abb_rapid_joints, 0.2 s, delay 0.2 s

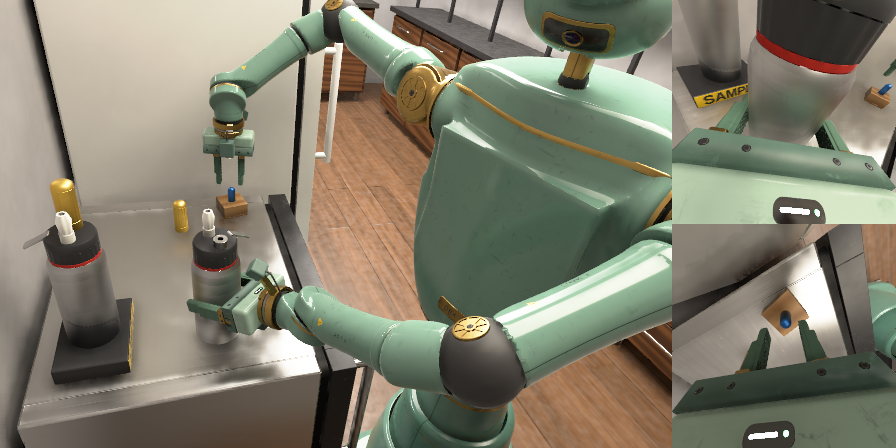R joints 19 106 -49 96 -93 65 96, 287 -605 93, 0 0 -100, -86 51 0, 40. L joints 75 -8 -116 71 137 31 113, 467 -257 86, 46 -85 -26, -88 -48 0, 78. Torso joints 395. Base. Camera 677 340 657, -51 -66 -55, -83 55 11
T_ROB_R: MoveAbsJ [18.6,105.6,-49.1,96.2,-93.4,64.7,96.2], vmax, fine, tool0;
T_ROB_R: g_MoveTo 40.0;
T_ROB_L: MoveAbsJ [74.5,-8.2,-116.1,71.3,137.2,31.1,113.3], vmax, fine, tool0;
T_ROB_L: g_MoveTo 78.1;
Set_torso [395.0];
Set_base [0.0,0.0,0.0];

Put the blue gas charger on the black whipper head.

T_ROB_R: MoveAbsJ [16.9,101.3,-50.7,94.3,-95.5,60.7,98.0], vmax, fine, tool0;
T_ROB_R: g_MoveTo 36.0;
T_ROB_L: MoveAbsJ [74.4,-8.1,-116.0,71.3,137.0,31.1,113.4], vmax, fine, tool0;
T_ROB_L: g_MoveTo 68.0;
